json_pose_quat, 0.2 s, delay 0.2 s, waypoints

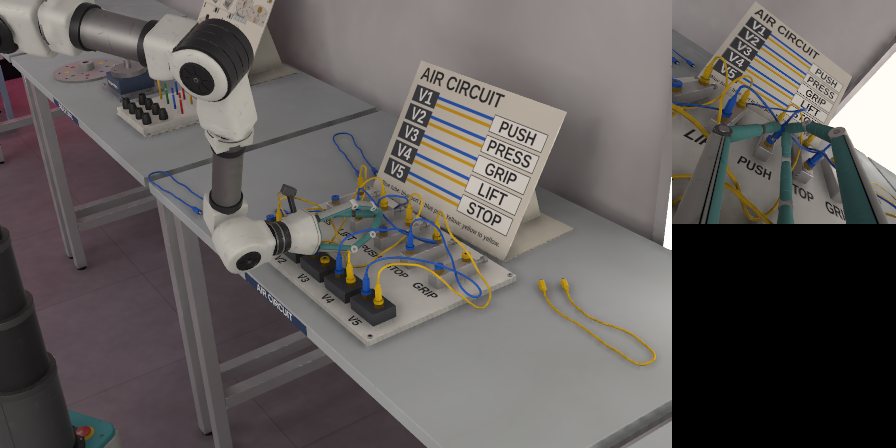R 338 -705 83, 84 -52 -14, -52 -85 6, 4, tips 0 -12 198, 6 4 198, -2 5 197. Base. Camera -1042 -1351 902, 78 41 -48, 43 -90 -7
{"arm": {"position": [0.338, -0.705, 0.083], "rotation": [0.198, 0.731, -0.185, 0.626], "gripper": 0.004, "thumb": [0.000, -0.012, 0.198], "index": [0.006, 0.004, 0.198], "middle": [-0.002, 0.005, 0.197]}, "base": [0.000, 0.000, 0.000]}

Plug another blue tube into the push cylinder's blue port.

{"arm": {"position": [0.347, -0.711, 0.078], "rotation": [0.198, 0.732, -0.185, 0.625], "gripper": 0.015, "thumb": [0.000, 0.007, 0.191], "index": [-0.014, -0.009, 0.188], "middle": [0.016, -0.010, 0.187]}}
